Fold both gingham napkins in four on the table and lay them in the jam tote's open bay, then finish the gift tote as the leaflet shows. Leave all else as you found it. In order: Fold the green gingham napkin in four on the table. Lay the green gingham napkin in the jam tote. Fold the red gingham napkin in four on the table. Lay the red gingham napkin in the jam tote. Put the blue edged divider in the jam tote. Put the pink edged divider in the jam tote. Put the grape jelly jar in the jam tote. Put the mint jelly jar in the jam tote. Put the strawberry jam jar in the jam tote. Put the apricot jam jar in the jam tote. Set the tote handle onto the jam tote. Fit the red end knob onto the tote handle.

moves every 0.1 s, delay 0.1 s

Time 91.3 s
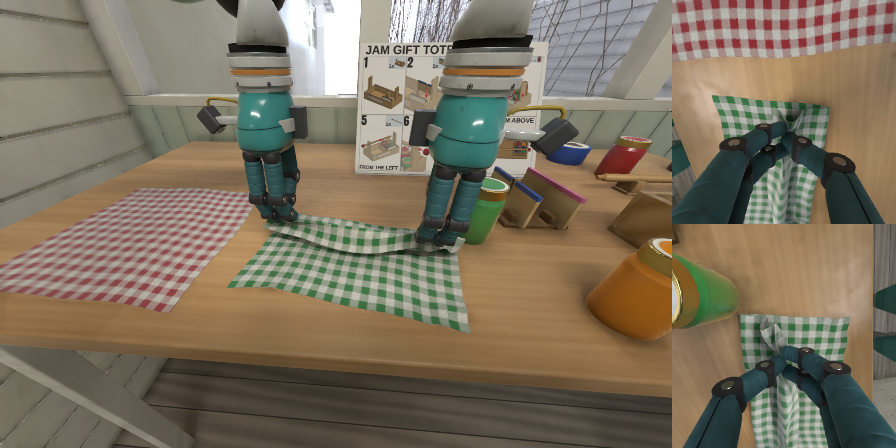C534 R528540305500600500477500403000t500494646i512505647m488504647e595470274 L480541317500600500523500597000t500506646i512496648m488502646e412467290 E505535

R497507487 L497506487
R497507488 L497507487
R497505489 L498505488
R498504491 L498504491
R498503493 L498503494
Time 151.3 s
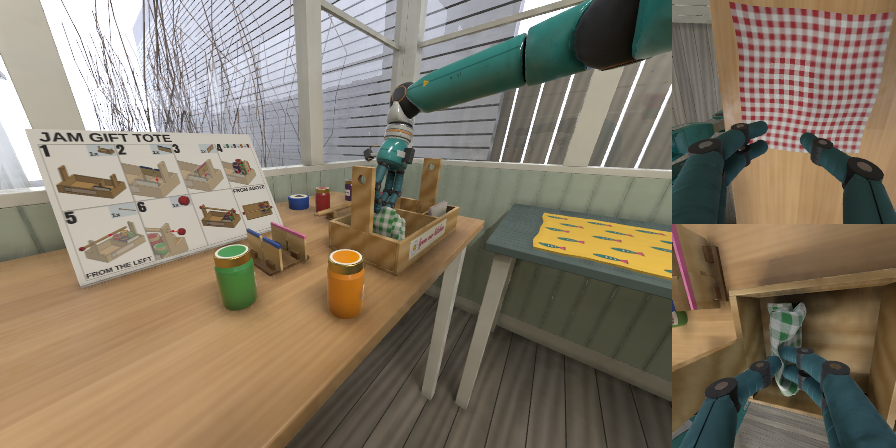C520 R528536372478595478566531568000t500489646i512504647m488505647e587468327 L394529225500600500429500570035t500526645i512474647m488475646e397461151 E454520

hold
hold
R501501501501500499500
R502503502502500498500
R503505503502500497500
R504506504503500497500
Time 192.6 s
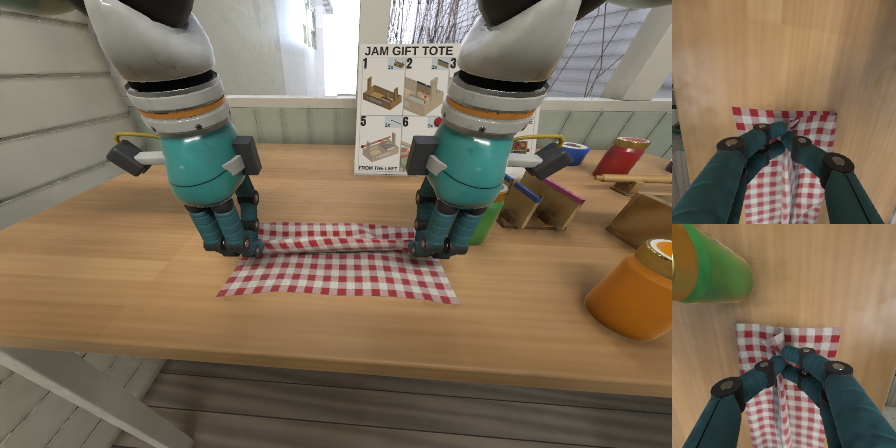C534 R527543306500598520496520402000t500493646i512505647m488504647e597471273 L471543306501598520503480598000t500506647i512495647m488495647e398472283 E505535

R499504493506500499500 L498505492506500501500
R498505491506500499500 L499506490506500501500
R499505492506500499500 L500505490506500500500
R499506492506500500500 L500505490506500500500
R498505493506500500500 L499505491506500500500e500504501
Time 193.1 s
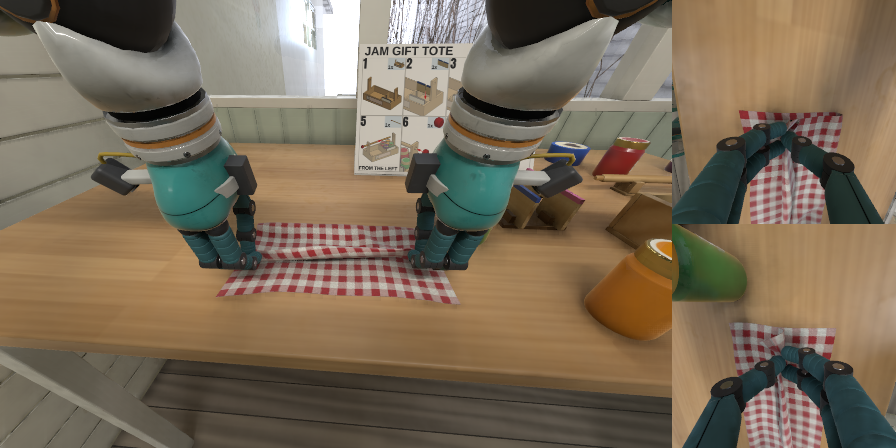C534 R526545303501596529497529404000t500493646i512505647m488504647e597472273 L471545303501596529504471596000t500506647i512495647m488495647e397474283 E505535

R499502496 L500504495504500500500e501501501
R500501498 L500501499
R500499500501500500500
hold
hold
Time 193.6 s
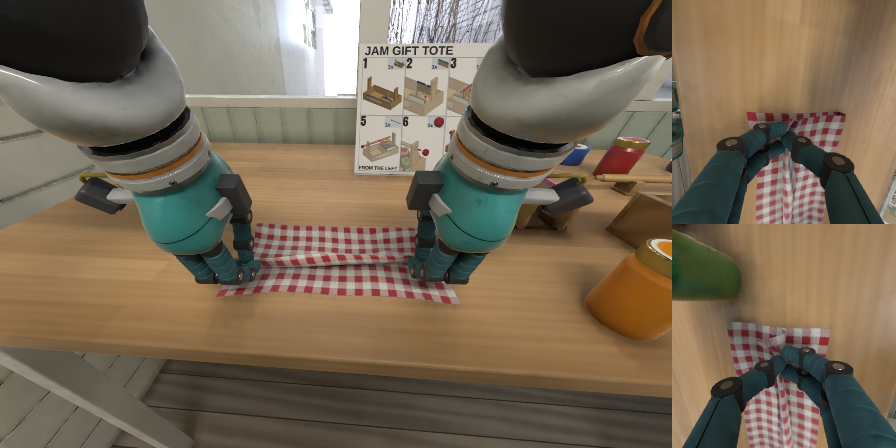C534 R526546301501594535497535406000t500493646i512505647m488504647e597474272 L471546301501594534503466594000t500506646i512495647m488495647e397475282 E505535

hold
hold
L500499500
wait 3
Rt500506497i500496498m500496498 Lt500492496i500505497m500506497
Rt500495499i500507500m500507499 Lt500505498i500494499m500494499
Rt500482500i500518500m500520500 Lt500519499i500482499m500482499
Rt500478500i500521500m500523500 Lt500523500i500478500m500478500
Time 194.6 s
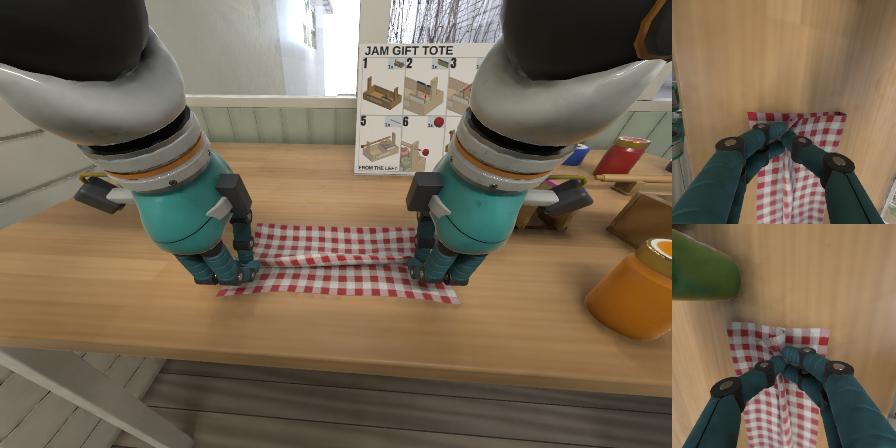C534 R526546301501594535497535406000t500493645i512506646m488505647e597474272 L471546301501594534504466594000t500506646i512494647m488494647e397475283 E505535

Ri500516500
hold
hold
hold
Ri500501500
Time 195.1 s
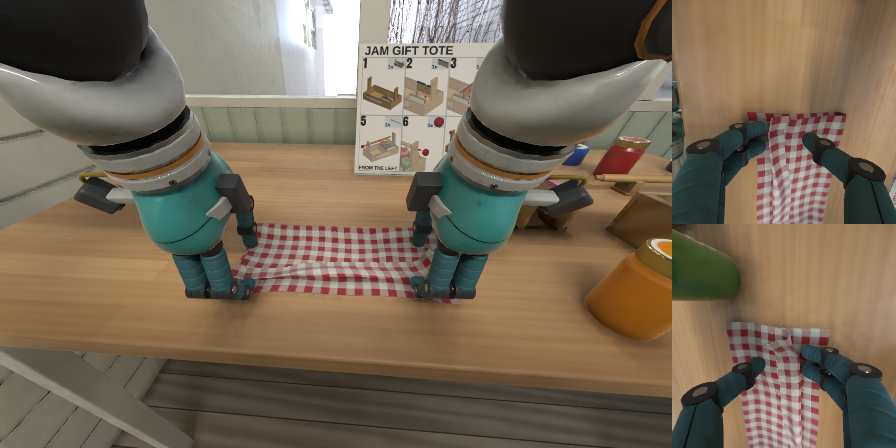C534 R526546301501594535497535406040t500471645i512528646m488528647e597474272 L471546301501594534504466594040t500529646i512472647m488472647e397475283 E505535

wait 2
R500497498 L500497499
R499494496 L500493497
R499489495499500500500 L500488496
R500486496498500501500e502487500 L499485496499500499500
R501485499494500501500 L499485499494500500500
R502486501490500500500 L500486501489500501500
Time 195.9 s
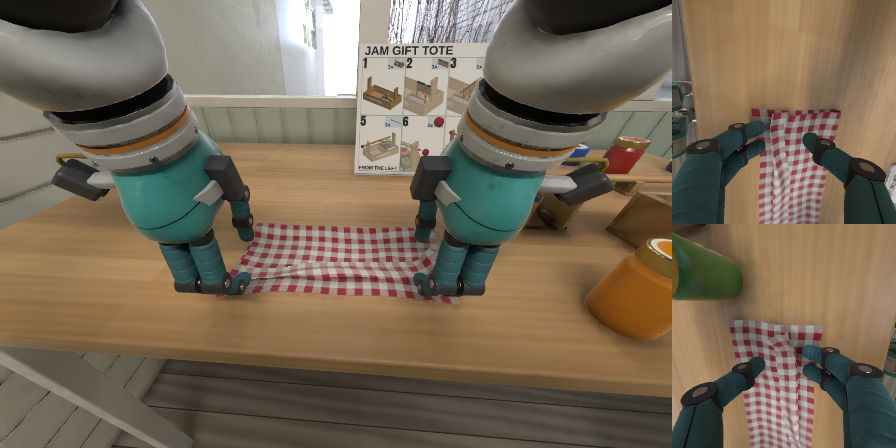C534 R525542299501594534497534406040t500471645i512528646m488528647e598471273 L470541299501594534503466594040t500529646i512472647m488472647e396472282 E505535

R502486503487500500500 L500487503487500500500
R502487504486500501500 L499488504486500500500
R502488506486500501500 L499489506486500500500
R502490507487500500500 L499490508487500501500
R501493507489500500500 L499493507490500501500
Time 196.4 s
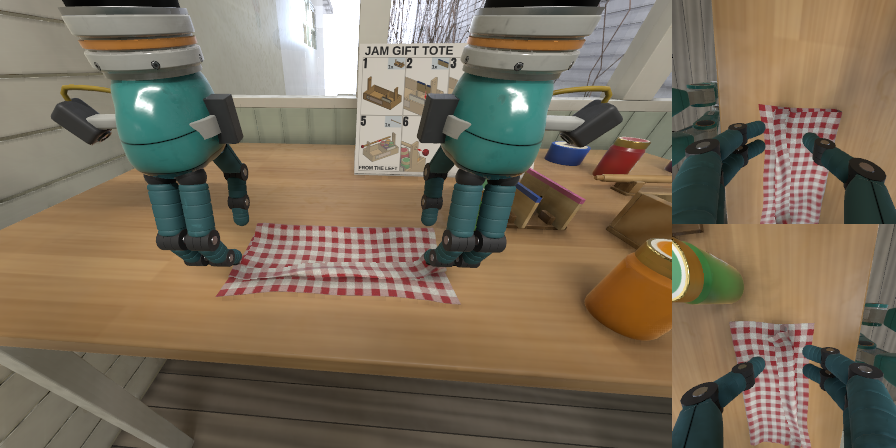C534 R527534300500599511496511401040t500471645i512528646m488528647e598465273 L470535300501599511503489599040t500529646i512472647m488472647e396466283 E505535

R501495506493500500500 L499496505493500500500
R501498503497500500500 L499498503
hold
hold
R500500500
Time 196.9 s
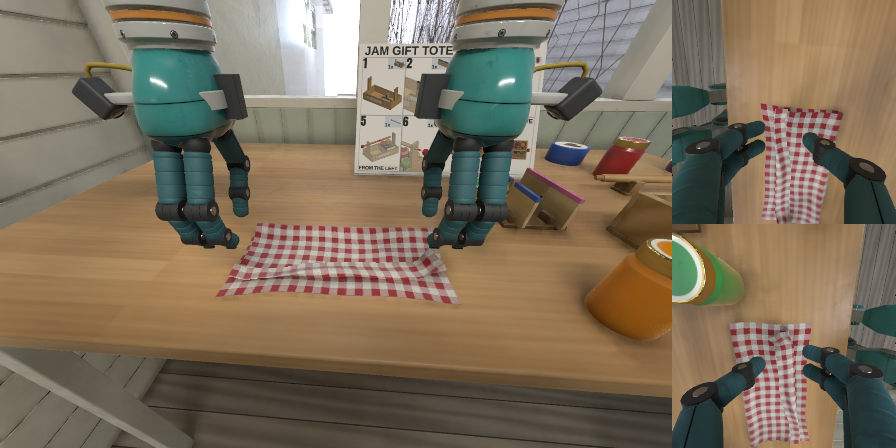C534 R527532302500600500497500400040t500471645i512528646m488528647e596464274 L470532302500600500503500600040t500529646i512472647m488472647e398465283 E505535

Rm500499500 Lt500498500i500501500m500501500
R499501502500499500500t500504499i500497499m500497499 L502502502t500499500
R497503505500498500500t500503500i500497500m500497500 L504504504500501500500t500497500i500504500m500504500
R495507509499497500500t500502500i500499500m500498500 L506507506499503500500t500496499i500503499m500503499
R493511512499495500500t500504499i500497499m500496499 L508509507499504500500t500496500i500504500m500503500
R494513513499495500500t500504500i500496500m500496500 L508512507499504500500t500498500i500502500
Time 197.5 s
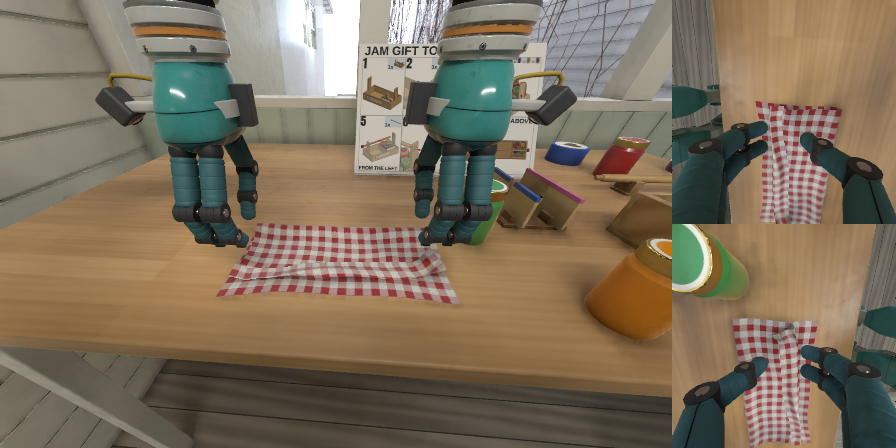C534 R525534305500600499500499400035t500474645i512526646m488525646e594466275 L472535304500600499506501600033t500525645i512475646m488475646e399467284 E505535

R495513511499495500500m500496501 L506513507499504500500t500496499i500504499m500504499
R497513507499495500500t500503501i500497501m500497501 L504513505499504500500t500496500i500505500m500505500
R498514504500496500500t500503501i500496501m500497500 L503514502500504500500t500499500i500501500m500501500
R499515502t500503500i500498500m500497499 L502515501500502500500t500496499i500503499m500503499
R500515501500499501500t500501500i500498500m500499500 L501515501t500499500i500501500m500501500
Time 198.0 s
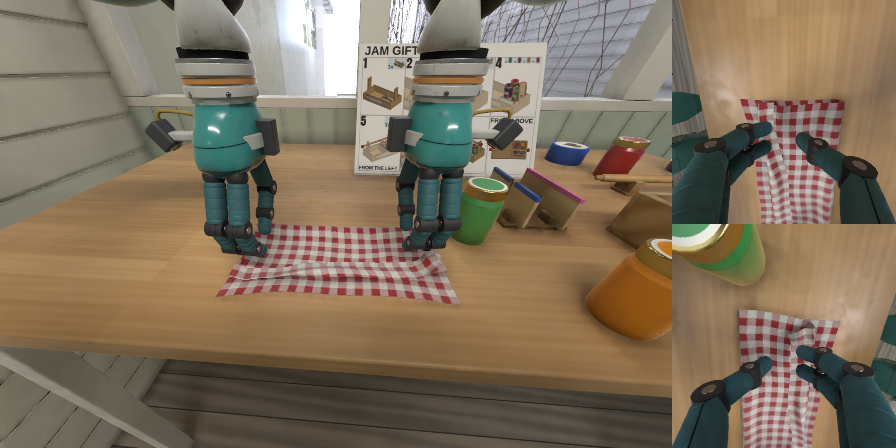C534 R523542309500600497509497400024t500479646i512521647m488520647e589470277 L474542307500600498513502599025t500521645i512479646m488479646e404471286 E505535

R500512500 L500512500t500496499i500503499m500503499
R500509500500500500500 L500509499t500500501i500501501m500501501
Lt500499500i500501500
R500501500 L500501500t500502501i500500501
hold
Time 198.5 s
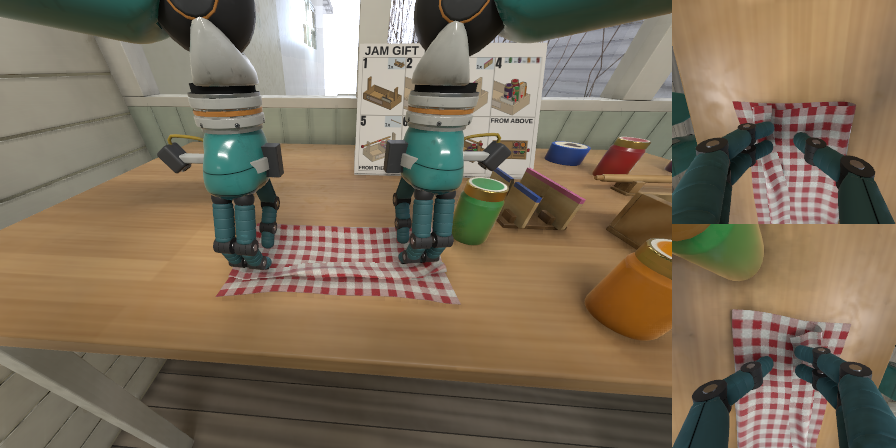C534 R523547309500600497509497400022t500480645i512519647m488520647e588473277 L474547307500600497513502599021t500519645i512481646m488481647e404474286 E505535

hold
R500501500 L500501500
R500502500 L500502500
R500504500 L500504500
R500504500 L500504500
R500504499 L500504500
R500504499 L500503500
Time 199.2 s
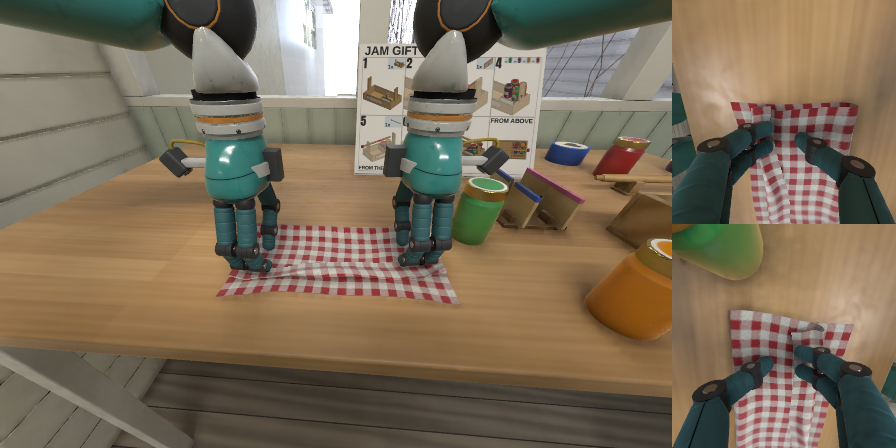C534 R523548309500600497509497400022t500480645i512519647m488520647e588474277 L474548307500600497513503599022t500520646i512481647m488481647e405475286 E505535

R499504500 L500504500
R500504500 L500504500
R500505499m500499500 L499505500
hold
R500504500
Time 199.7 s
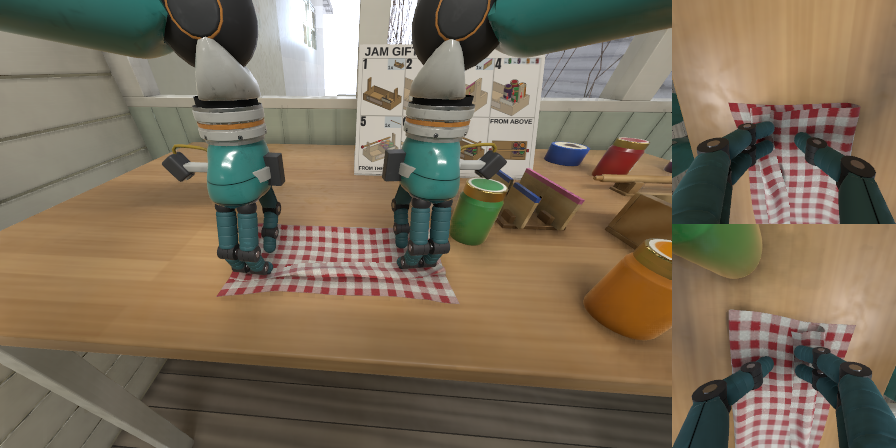C534 R523549309500600498509498400022t500480645i512519646m488519647e588475277 L474549307500600498513502599022t500520645i512481647m488481647e405476286 E505535

L500504500i500499500
hold
Rt500500501 L500503500
R500503500
hold
Rt500499501
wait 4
Rt500498501
Ri500499500 Lt500501501i500500501
hold
R500504498t500492500i500505500m500505499 L499503499t500505501i500496501m500497500
R501504496t500491500i500506500m500506499 L499503497m500496500
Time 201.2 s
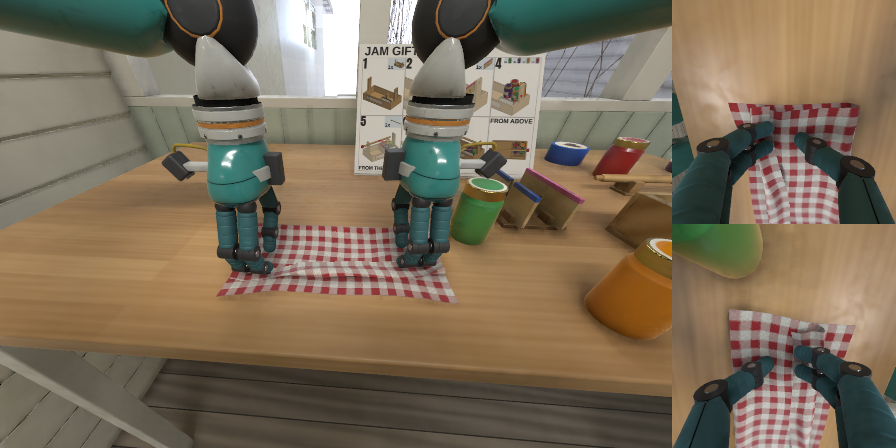C534 R523549310500600498509498400021t500480646i512519647m488519647e588475277 L474549307500600498513502599022t500520646i512481647m488481647e405475286 E505535

R501504494t500489500i500508500m500508499 L499503496t500509500i500491500m500492500
R501503494t500487501i500511501m500507501 L499503495t500509500i500490500m500492500
R501503494t500487501i500513501m500507501 L499503495t500510500i500489500m500491500
R501503495t500486500i500514500m500507501 L499503496t500511501i500489501m500491500
R501503495t500486500i500514500m500508500 L499503496t500513500i500487500m500489499
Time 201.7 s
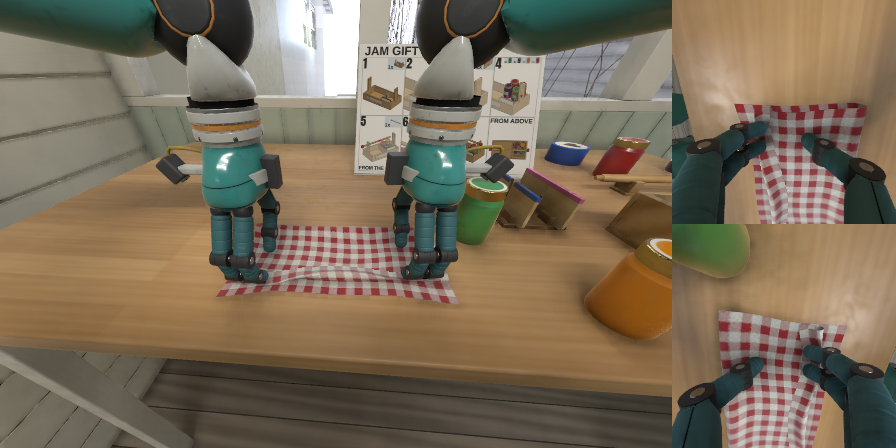C534 R523549307500600498509498400045t500467645i512531647m488529646e589475277 L474549305500600498513502599039t500528645i512473646m488472646e404475286 E505535

R501503495t500485500i500515499m500511500 L499503496t500512500i500488500m500493500
R501503494t500485500i500514499m500513500 L500503496t500514500i500486500
R501503494t500485499i500515499m500511500 L500503496i500498500
R501504495t500485499i500514499m500509500 L499502496t500511500i500499500m500497500
R501503495t500488499i500504500 L499502496i500501500
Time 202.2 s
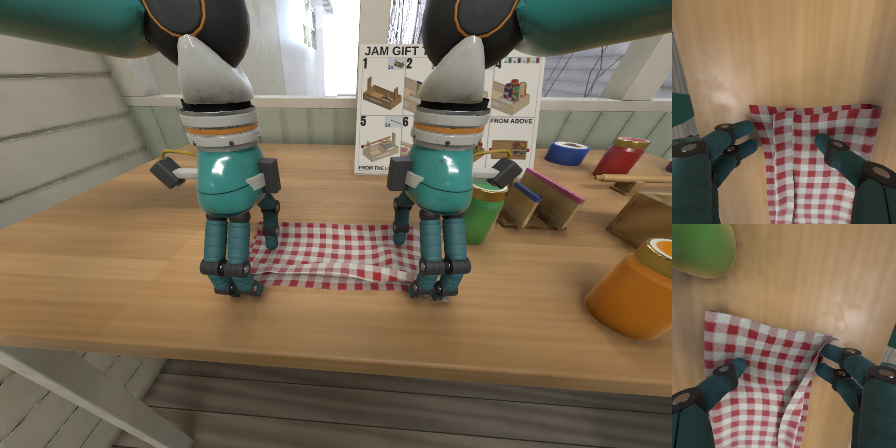C534 R523549304500600498509498400082t500448644i512551646m488544647e591475276 L474549303500600498513502599065t500543645i512459646m488463646e403476286 E505535

R501502495t500493500i500496501 Lt500505500i500501500
Rt500499500m500502500 Lt500501500
R501501499t500502501i500495501m500502500 L499501499t500498501
R501498500t500505501m500501500 L499499499t500497501
R501494499t500507501 L499495498t500495501
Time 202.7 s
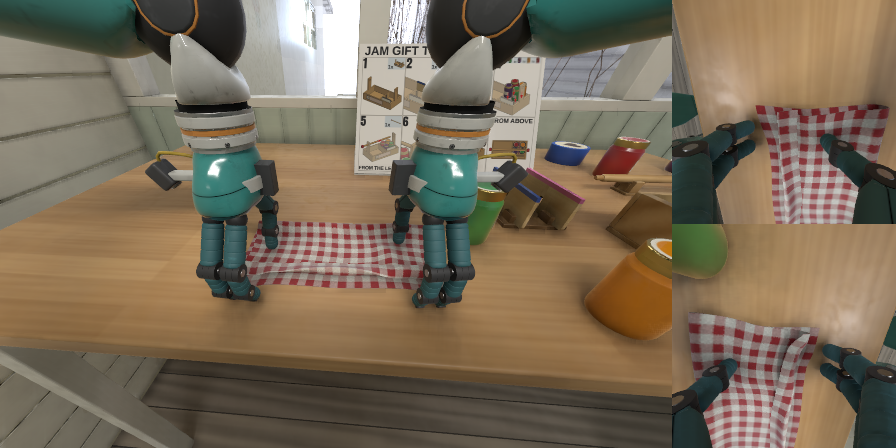C534 R524549302500600498509498400091t500440644i512549646m488548647e591475276 L474549302500600498513502599070t500548645i512460646m488461646e403476285 E505535

R500489497t500508501 L499489498t500494500
R500484497t500506501 L500484498t500495500
R500480500t500504500 L500481499
R500483501 L500483500
R500491500 L500491500t500499500
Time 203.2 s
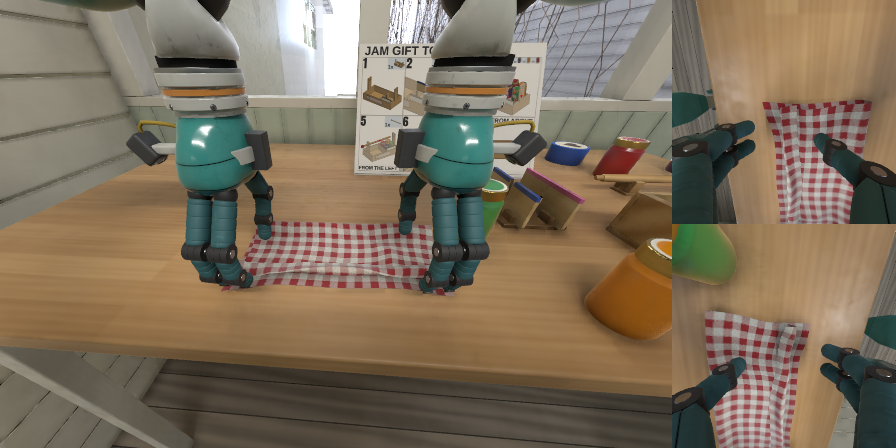C534 R524541301500600497509498400081t500450645i512548647m488548647e592471275 L473541301500600498513502599064t500541646i512460646m488461646e402472285 E505535

R500499500
hold
hold
R499501501500501500500t500504500i500496500m500496500 L501501503t500499500i500501500m500501500
R497501503501502500500t500508500i500492500m500492500 L502501506500499500500t500495499i500504500m500504500
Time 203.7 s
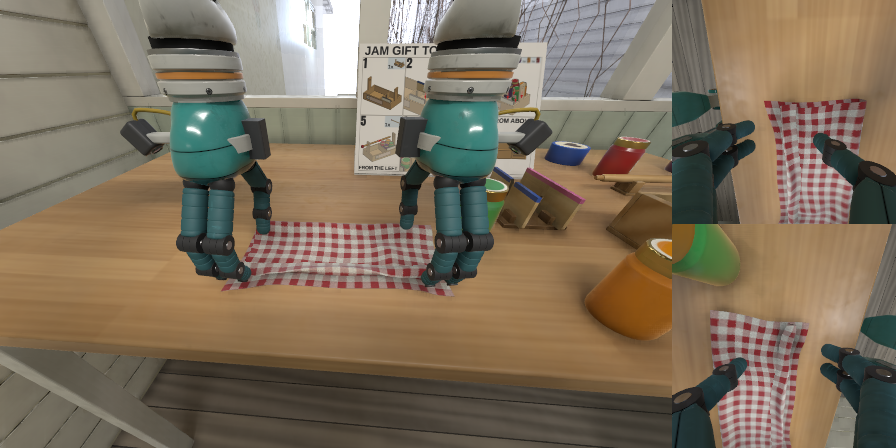C534 R524540301500600497509497400080t500451645i512548647m488548647e592470275 L473540301500600498513502599063t500541646i512460646m488461646e401471285 E505535

R495502505501503500500t500511500i500488500m500488500 L503501510501498500500t500495500i500505500m500505500
R494502506501504500500t500509500i500488500m500488500 L503501513501497500500t500492500i500508500m500508500
R495503506501504500500t500511500i500488500m500488500 L503503512501496500500t500488500i500512500m500512500
R496505506501504500500t500511500i500488500m500488500 L502504510501496501500t500488500i500512500m500512500
R497507504501504500500t500511500i500488500m500488500 L501506507501497501500t500489500i500512500m500511500
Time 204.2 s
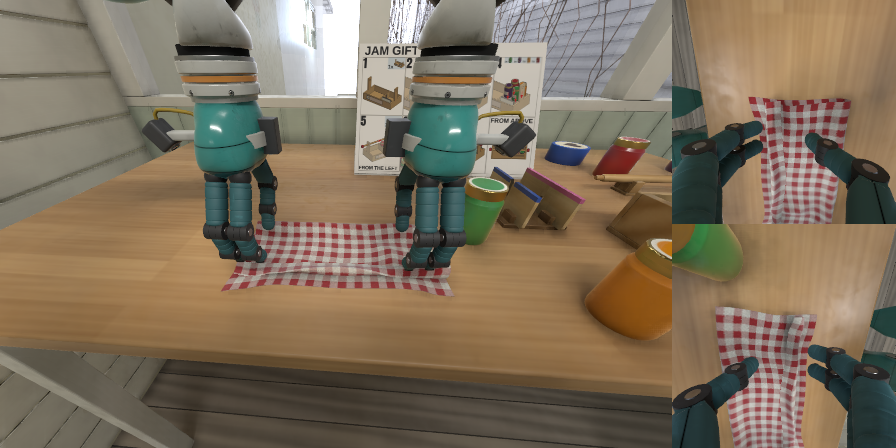C534 R521541304500600499503499400049t500466645i512532647m488532647e590470277 L475541307500600499508501600041t500529645i512471646m488472646e404471286 E505535

R499508503501504500500t500511500i500489500m500489500 L501507504501498500500t500498500i500502500m500501500
R500509502t500506500i500495500m500495500 L501510502t500494498i500504499m500504499
R500511501t500504500i500496500m500496500 L500511502t500499500i500501500m500500501
R500510501t500501500 L500510502t500496500i500503500m500503500
R500506501t500504499i500496499m500496499 L500507501t500495499i500504499m500504499
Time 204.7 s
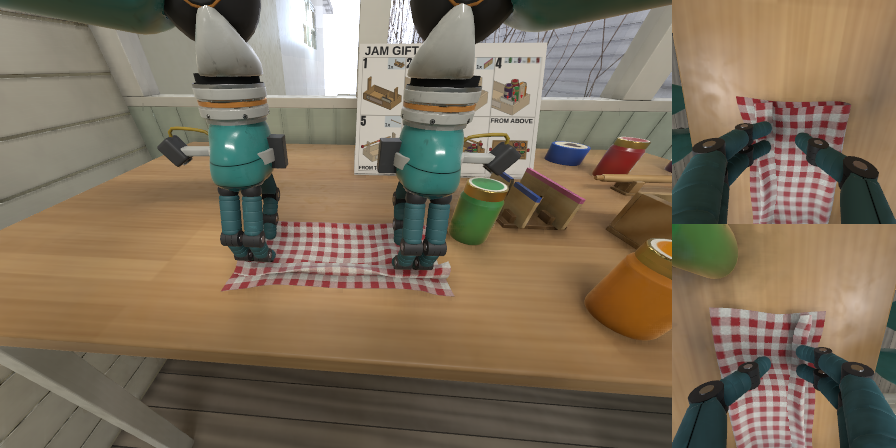C534 R521546306500600500498500400026t500477645i512520647m488520647e589473277 L475546309499600500506500600025t500521645i512479646m488478646e405474287 E505535

R500503500t500501500i500499500m500499500 Lt500500501i500501500m500501500
Rt500504499i500497499m500497499 Lt500498500i500502500m500503500
Rt500499500i500499500m500499500 Lt500501501i500499501m500499501
Rt500503499i500497499m500497499 L500501500t500501500i500500501m500501500
Rt500500501i500502501m500502501
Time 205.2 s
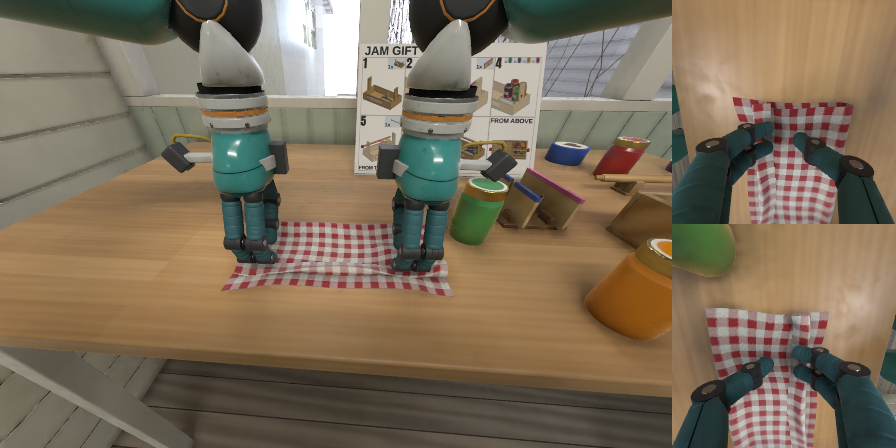C534 R521547306500600500498500400020t500480645i512517646m488517646e588474277 L475547309500600500506500600021t500518645i512481646m488481646e406475287 E505535

Rt500500501
hold
Ri500501500m500501500
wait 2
R500502500 L500502500
R500505500 L500504500
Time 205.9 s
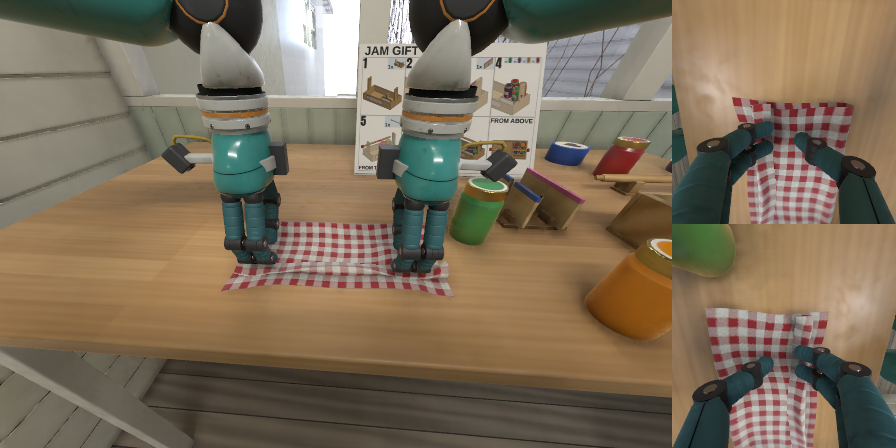C534 R521547306500600500498500400022t500480645i512519647m488519647e588474277 L475547309499600500506500600022t500520645i512481647m488481646e406475287 E505535

R500506500 L500506500
R500506500 L500507500
R500507500 L500507500
R500508500 L500507500
L500507500
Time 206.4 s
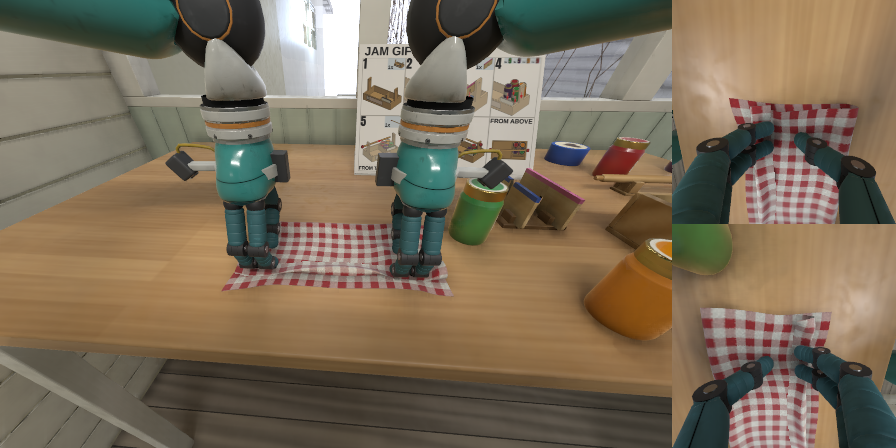C534 R521549306500600500498500400022t500480645i512519646m488519646e588475277 L475549309499600500506500600021t500520645i512481646m488481646e406476287 E505535

Lm500499501
Lt500500501
R500506500
R500505500m500501501 Li500498501
L499505500t500501501m500498502
Ri500501502
Rm500501502
Ri500502502
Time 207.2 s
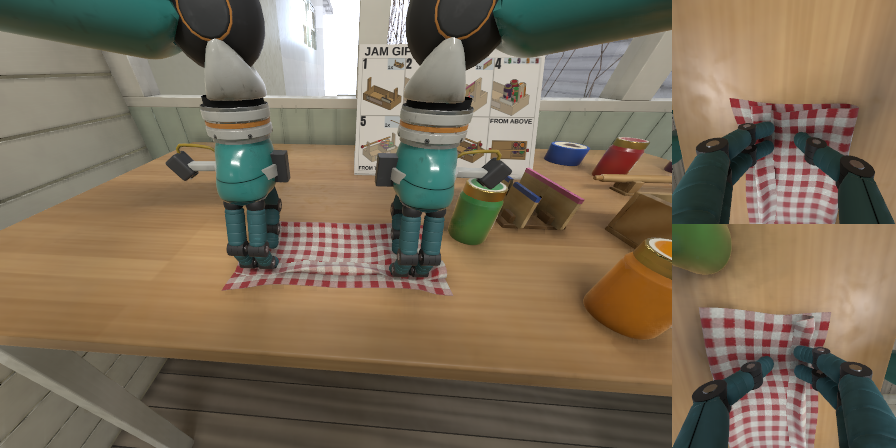C534 R521549306500600500498500400021t500480645i512518646m488518646e588475277 L475549309500600500506500600021t500520646i512481646m488482646e406476287 E505535

R500505501 Li500498501
Rt500497500i500505501m500505501 Lt500503500i500496501m500495501
R500505500499500500500i500506501m500506501 L500505499499499500500t500505500i500495501m500494501
R500505498497500500500t500498500 L500505498
R500505497t500496500i500509501m500509501 L499505496499500500500t500507500i500491501m500491501
R500505496t500495501i500509502m500509501 L499505496t500507501i500491502m500490502
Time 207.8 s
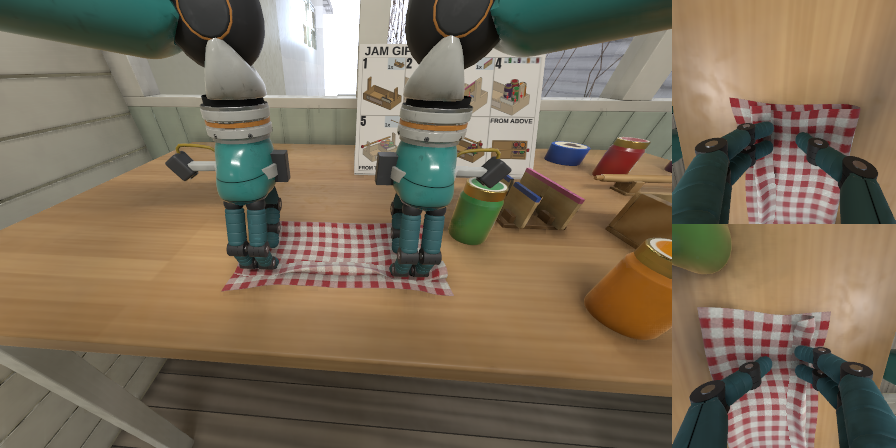C534 R521549306499600498498498400024t500478645i512520646m488520646e588475277 L475549309500600499505501600024t500522645i512481646m488481646e406476287 E505535

R500505496499500499500t500495501i500508502 L499504496t500507501i500491502m500490502
Rt500495501i500508502m500507501 Li500491502m500491502
Rt500495501m500506501
Rt500495501i500508501m500505501 Lt500503500i500495501m500495501
Lt500497500i500502500m500502500
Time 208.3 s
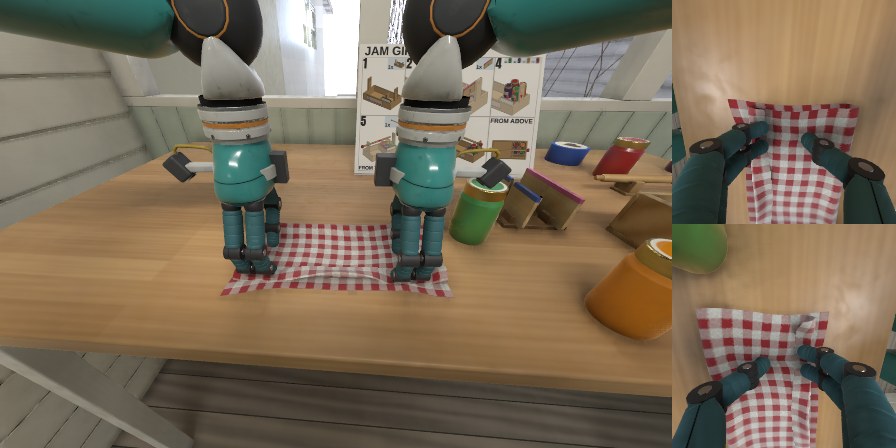C534 R521549305500600497498497400031t500476645i512523647m488526647e587475277 L475549308500600499505501600035t500528645i512475647m488475647e405476287 E505535

Rt500494502i500508501 Lt500492498i500506499m500506499
Rm500503501 Lt500491498i500506499m500506499
Rt500491502i500509501m500506501 Li500505499m500505499
R501505499499500500500i500508501 L500505500499500500500t500498500i500502500m500502500
R501506498t500489502i500508501m500507501 L499505500498500501500t500503501i500497501m500497501
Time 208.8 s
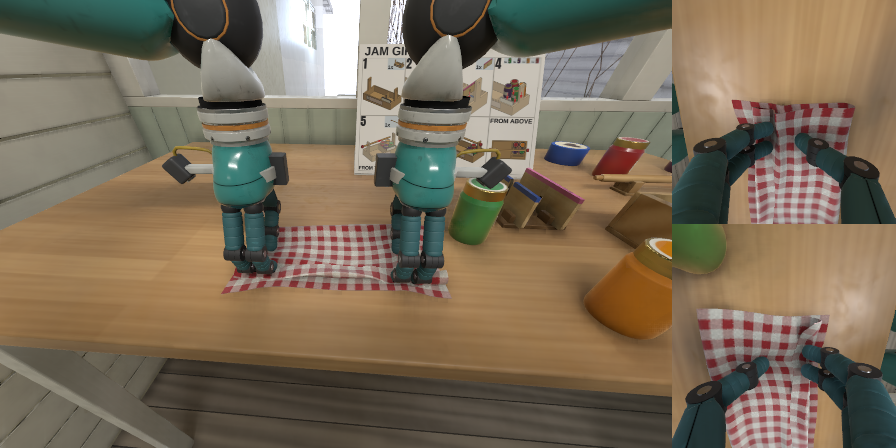C534 R520549305500600497498497400035t500475645i512529647m488527647e587475277 L475549307500600499505501600022t500520644i512481645m488481645e405476287 E505535

R501506497498500500500t500488502i500507501m500507501 L499505499t500509501i500491501m500491501
R501506497t500488501m500505500 L499505497t500511502i500490501m500490501
R500506498499500500500t500489501i500503500m500499499 Lt500511502i500489501m500489501
Rt500493501i500500499m500499499 Lt500510502i500491501m500491501
Rt500503500i500495499m500496499 Lt500510502i500493501m500493501
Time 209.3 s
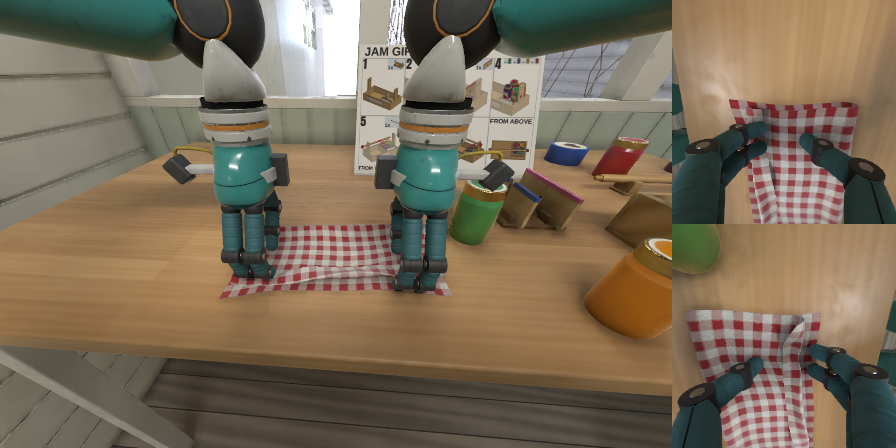C534 R520549304500600497498497400048t500468645i512535648m488533647e588476277 L475549307499600498505502600036t500526644i512473646m488473646e406477287 E505535

Rt500508499i500493498m500494499 Lt500510502m500494501
R501505500t500509499i500493499m500494499 Lt500510502
Ri500495499m500495499 Lt500511503i500495502m500494502
Rt500505500i500497500
Rt500502500m500498500 Lt500512503
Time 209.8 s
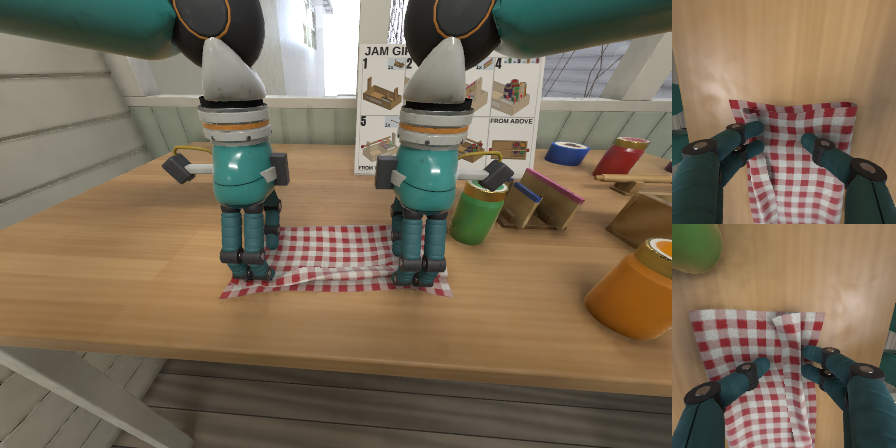C534 R521549304500600497498497400033t500477644i512527646m488526646e588476277 L475549307499600498505502600040t500528645i512470646m488471646e406476287 E505535

Lt500514502i500493501m500492501
R500504497500500500500t500496501i500501500m500502500 L498506498t500515502
R500504496501500500500t500490502i500505501m500506501 L498507497t500518501i500490500m500489500
R500504495t500488502i500508501m500509501 L499507496t500517501m500489501
R500505496t500488502i500508501m500509501 Li500491500
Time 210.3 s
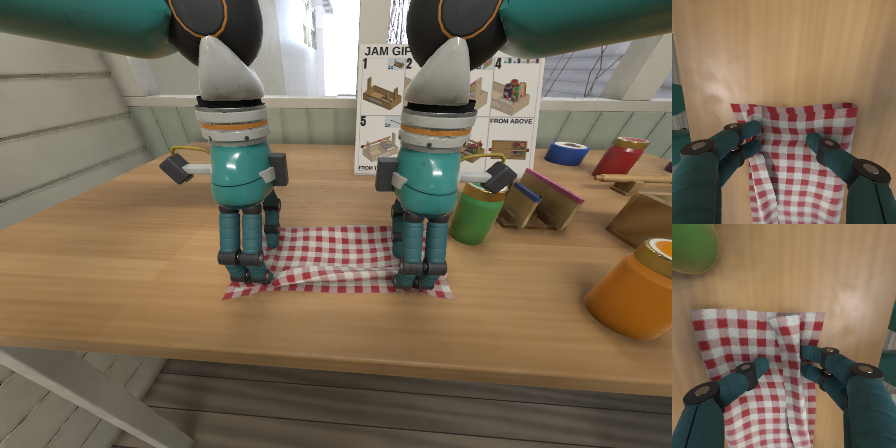C534 R520549303500600499498499400037t500474644i512528646m488527646e588476277 L475549306499600498505502600052t500534645i512466647m488465647e405476287 E505535

Rt500489502i500507501m500508501 Lt500511500i500495500m500494500
R501505500t500489502i500507501m500507501 Lt500498500i500503500m500502500
Rt500489502 L498507500499500500500t500491499i500509499m500507499
Rt500489501i500506500 Lt500490499i500510499m500508499
Ri500505500m500504500 Lt500491499
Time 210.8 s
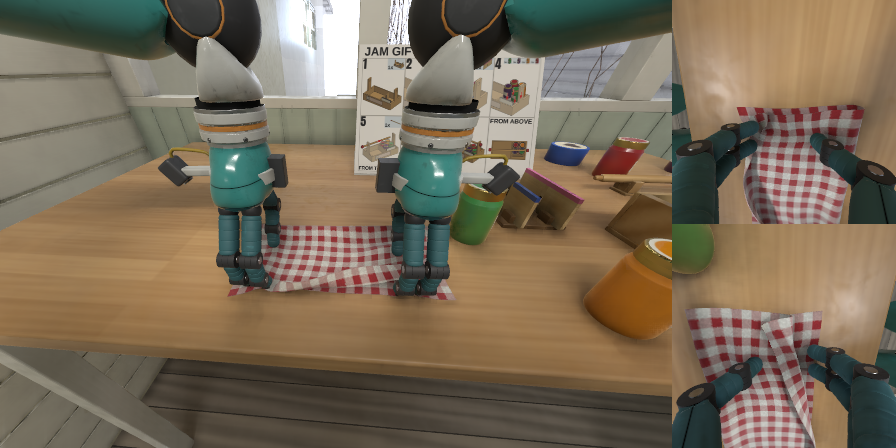C534 R520549302500600499498499400049t500468645i512534647m488535647e589476277 L475549306500600498505502600053t500536645i512467646m488464646e405477287 E505535

Rt500490501 Lt500493500i500504500m500505500
Lt500496500
Rt500499500i500499500m500499500
Rt500502500i500497500m500497500
R501505499500500500500i500498500m500498500 L499506499t500501501i500499501m500500501
R501505497t500498501i500501500m500502500 L499506498t500503501i500497501m500499501
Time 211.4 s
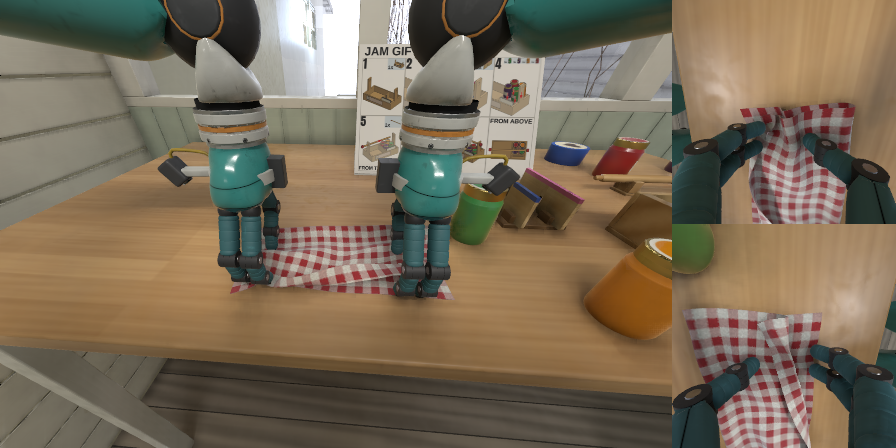C534 R520549302500600499498499400053t500465645i512536646m488535646e589476277 L475549306500600498505502600041t500529644i512472646m488469646e405477286 E505535

R501506497t500495501i500503501m500504501 L499506496t500510502i500490501m500493501
R501505496t500495501i500504501m500506501 L499506495t500511501i500489500m500491501
Rt500494501i500505501m500506501 Lt500512501i500489500m500490501
Rt500495500i500506500m500507500 Lt500511501i500492500m500492501
R501506499t500495500 Lt500509501i500496500m500493501
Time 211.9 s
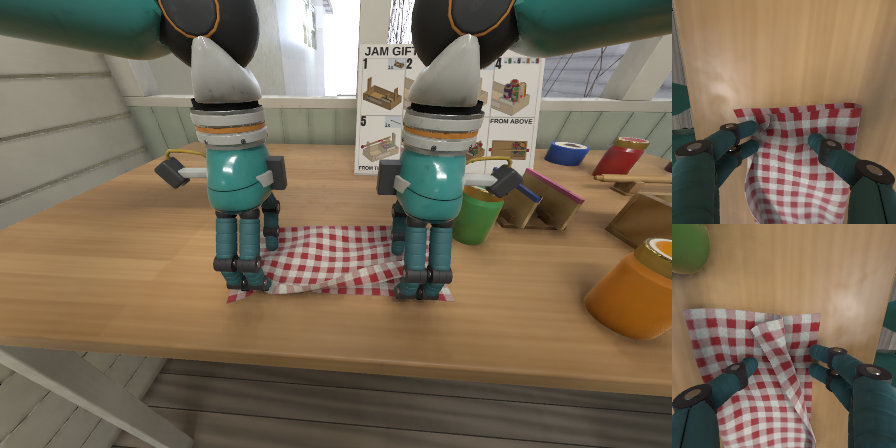C534 R520549301499600500498500400055t500462646i512535646m488535646e589476276 L475549304500600498505502600056t500536645i512462647m488464646e405477286 E505535

Rt500495500i500507500m500503500 Lt500508501i500501500m500493500
Ri500508501
hold
Rt500496501i500508502
Ri500509502 L499506500
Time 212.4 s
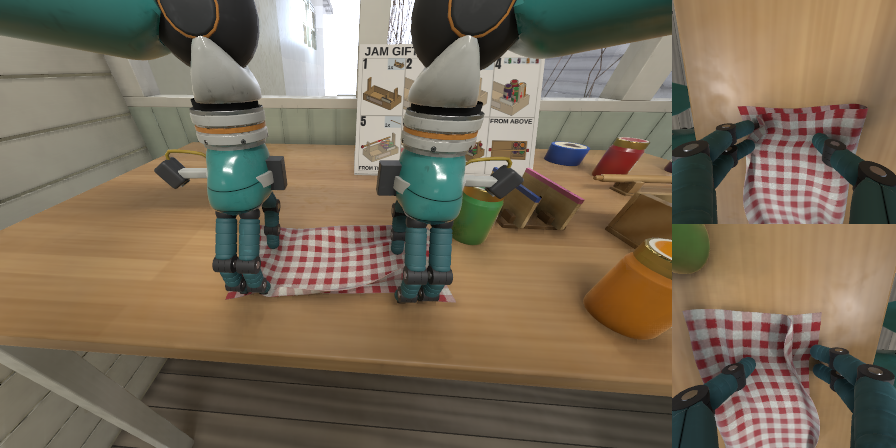C534 R520549301499600500499500400061t500460645i512536646m488540646e589476277 L475549304500600498505502600063t500540645i512460647m488460646e405477286 E505535

Ri500509501m500500501 Li500501500m500496501
Ri500510501m500499500 L499506500499500500500t500507501
Lm500497501
Ri500510501 Li500502500
R501505499m500499500 L499505500499500501500
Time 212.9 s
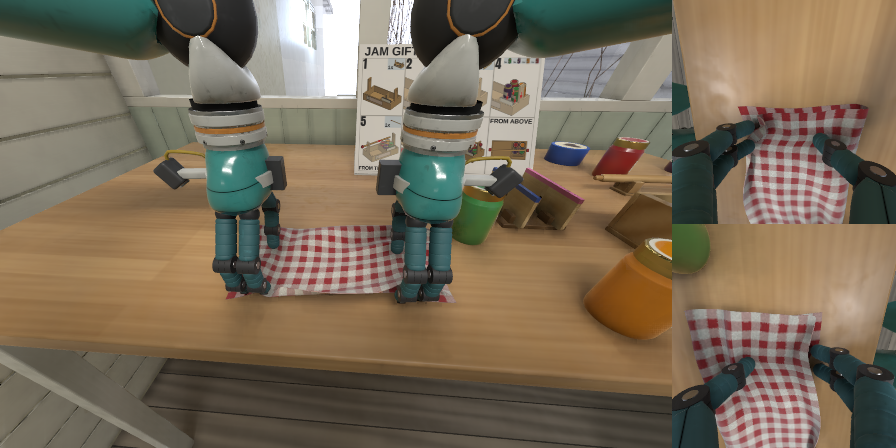C534 R520549301500600500499500400062t500460646i512537646m488540647e589476277 L475549304500600499505501600063t500541646i512460647m488461646e404477286 E505535

R501502498i500511501 L498502499
R501497497 L498498497i500501500
R501491496i500506500 L497492495t500505500m500497500
R500485497500500500500t500502500i500499499m500499500 L497485494t500495499i500503499m500504499
R499484498t500499499 L496484495t500489499i500505499m500508499
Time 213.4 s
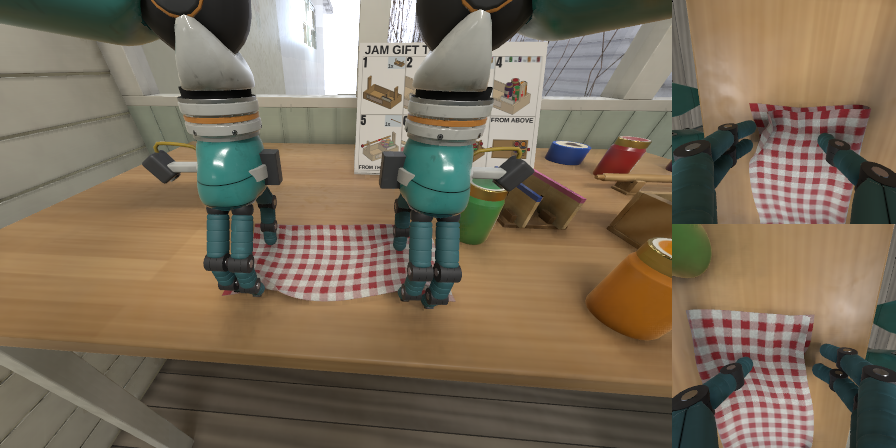C534 R521546300500600499498499400069t500457646i512547647m488539647e590474276 L474546302499600498505502600069t500546646i512462647m488458647e404475286 E505535

R500485499500498500500t500504500i500499500m500497500 L494485497t500496500i500501500m500505500
R501486500500496500500t500502500i500499500m500498500 L493486499500501500500i500500501m500501500
R501488502499495499500t500505500i500490500m500496500 L492487500500502500500t500497500i500504500m500503500
R502489503499495499500t500505500i500489500 L490487501500502500500t500499500i500500501m500501500
R502490502500496500500t500505500i500495500m500497500 L489488502501501500500t500496500i500502500m500503500
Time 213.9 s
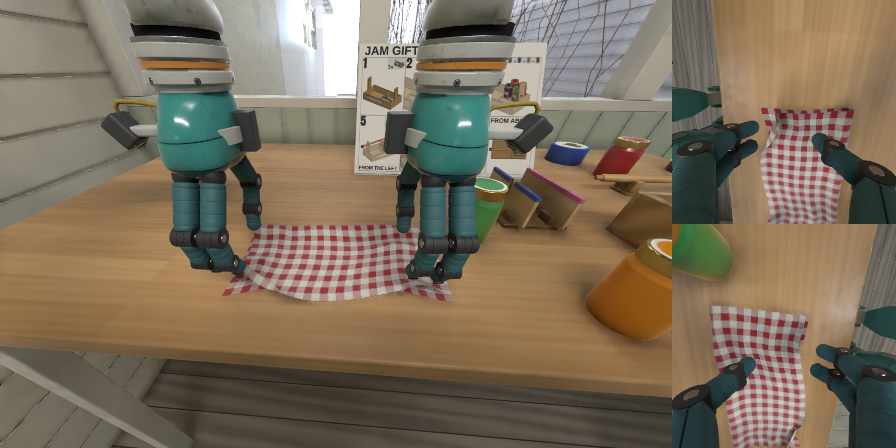C534 R521538300501600499504499400060t500461646i512540647m488536647e591469276 L471538301499600499507501600056t500538646i512466646m488464646e400470284 E505535

R502494502500497500500t500504500i500495500m500498500 L491492502t500498500
R502498502i500497500m500497500 L495496501500501500500i500502500
R501500501i500498500m500499500 L497498501t500494499i500505499m500504499
Ri500498500 Lt500499500i500501500m500501500
L500501500t500499500i500499500
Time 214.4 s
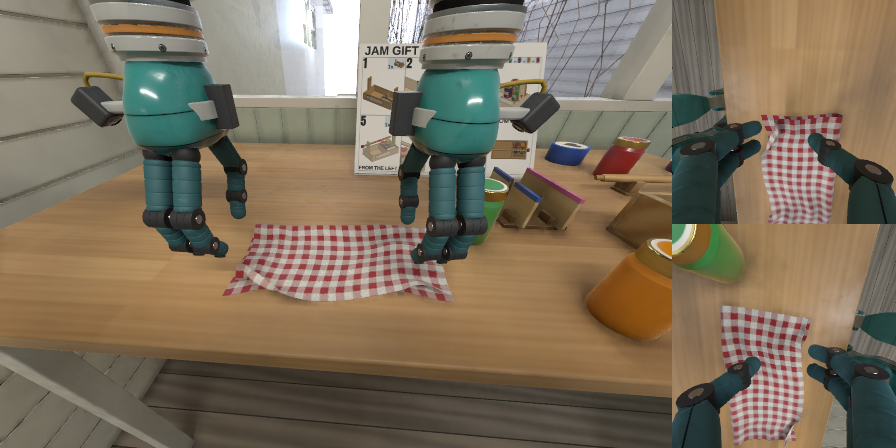C534 R522535301501600499508499400051t500466646i512534647m488533647e591467276 L467534302500600500508500600048t500534645i512469646m488468646e396467282 E505535

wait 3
L500502500
hold
hold
R500501500500499500500
hold
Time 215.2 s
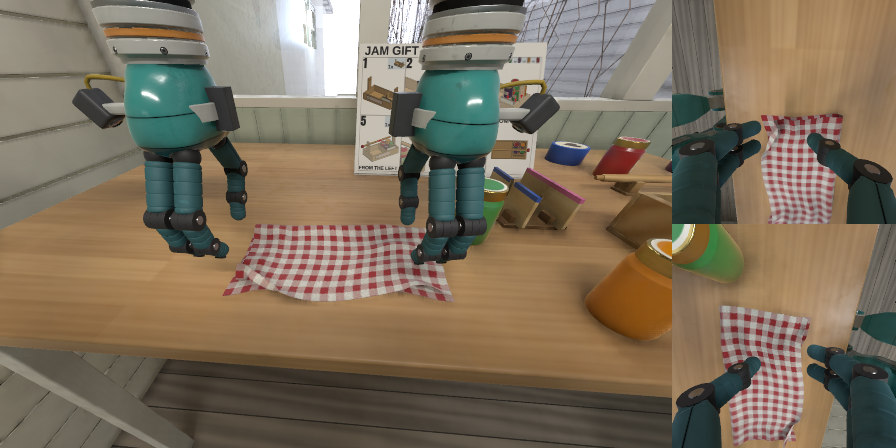C534 R522535301501600499508499400050t500466646i512533647m488533647e591467276 L467534302500600500508500600050t500534645i512467646m488467646e396467282 E505535

L500501500t500499500i500501500m500501500
R500501500500499500500 L501503502t500497500i500502500m500502500
R500500500500497500500 L502505504t500498500
R500500501500494500500t500501500i500499500m500499500 L503508507t500498500i500502500m500502500
R501499501500492501500t500502500i500498500m500498500 L504510509
